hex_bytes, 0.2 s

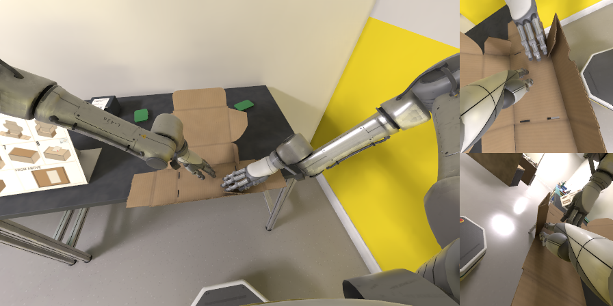R 87 612 363, -9 100 -1, -98 -9 -15, 40, tips 30 104 101, 28 155 105, 5 166 110, -19 157 105. L -158 557 360, -40 89 -21, -77 -45 -44, 40, tips 30 -105 101, 29 -155 104, 5 -166 110, -19 -156 106. Base. Camera 1450, 0 75 67, 100 0 0

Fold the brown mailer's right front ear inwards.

7E37DA7EE8008008009ED8008008008017F3801800800800800800800800800800800800800C35800800800800800800800800800800800800800800800
